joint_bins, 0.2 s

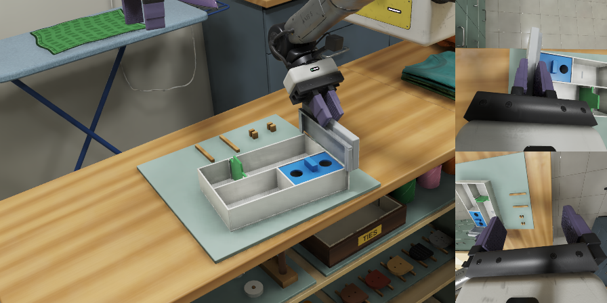R joints 112 28 -100 81 -72 84 51, 607 -123 295, 12 12 -99, 1 -99 -12, 94. L joints 114 19 -129 123 91 -104 -3, 408 208 134, 12 78 -62, 99 -15 0, 15. Torso joints 331. Base. Camera 1010 905 640, -40 -75 -53, -84 53 -11

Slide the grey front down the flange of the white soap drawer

128 128 128 128 128 128 128 255 126 128 127 127 126 129 129 0 128 128 128 128
